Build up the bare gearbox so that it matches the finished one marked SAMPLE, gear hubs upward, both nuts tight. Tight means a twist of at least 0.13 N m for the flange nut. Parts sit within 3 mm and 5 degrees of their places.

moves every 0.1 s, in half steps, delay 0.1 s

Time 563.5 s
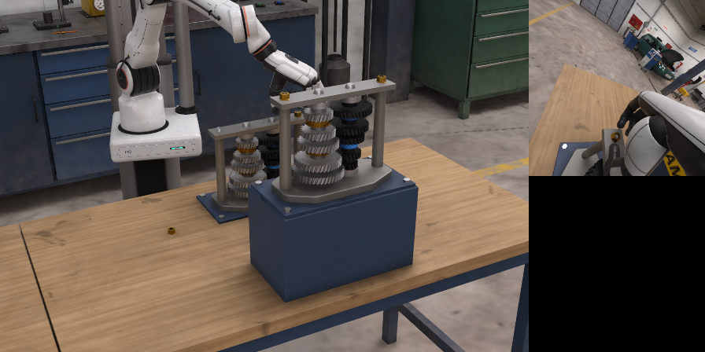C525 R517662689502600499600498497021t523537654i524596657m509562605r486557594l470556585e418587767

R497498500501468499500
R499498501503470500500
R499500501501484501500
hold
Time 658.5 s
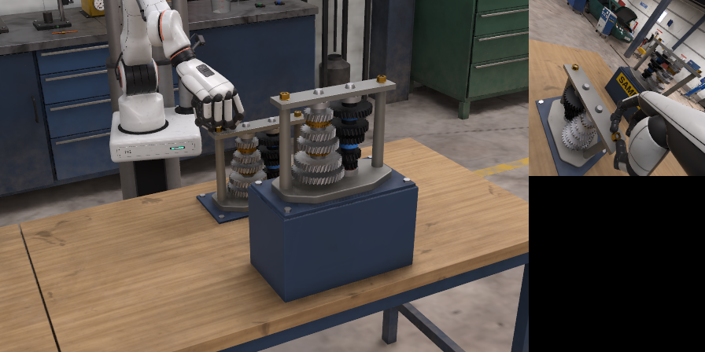C525 R465662664501600500583499444000t512552656i537577657m509564601r486558591l470557582e399580775

Ri498497498
Rt505504499i497497498
hold
hold
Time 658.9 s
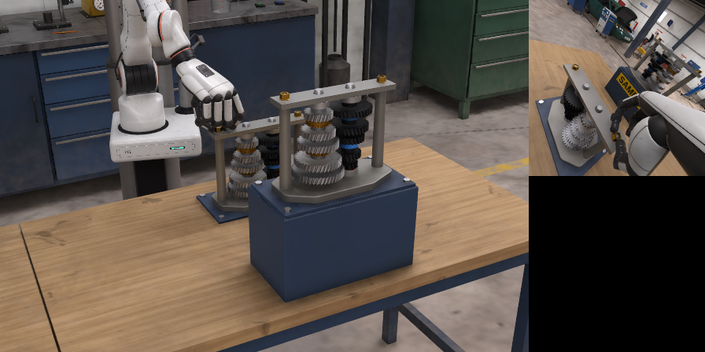C525 R465662664501600500583499444000t512552656i536578657m509564601r486558591l470557582e399580775

Rt505504498
Rt502503498i499497498
Rt500499499i502501499
Rt498497499i503503499
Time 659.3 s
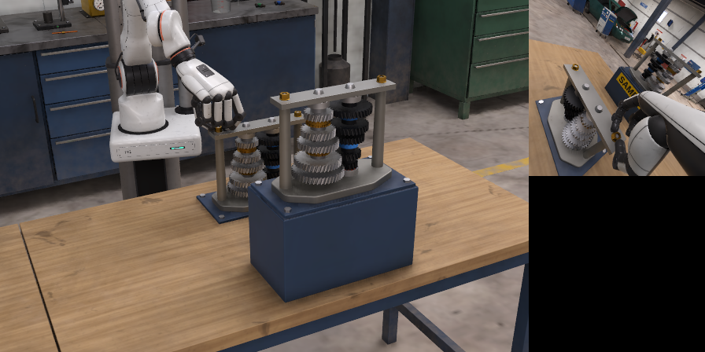C525 R465663664501600500583499444000t513551655i536579657m509564601r486558591l470557582e399580775

Rt500497500i502504500
Rt504495500i496505500
Rt509495500i491505500
Rt511496500i490504500
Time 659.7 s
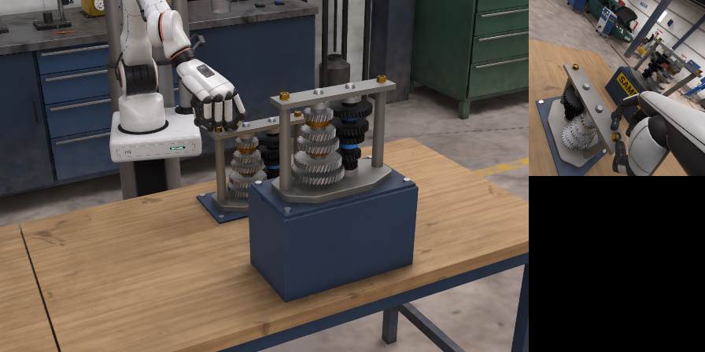C525 R465663664501600500583499444005t513547655i537583657m509564601r486558591l470557582e399580775

Rt499501500i501500500
Rt501501500i499502500m500499502r500500501l500500501
Rt503500500i496502500m500498504r499499502l500499502
hold
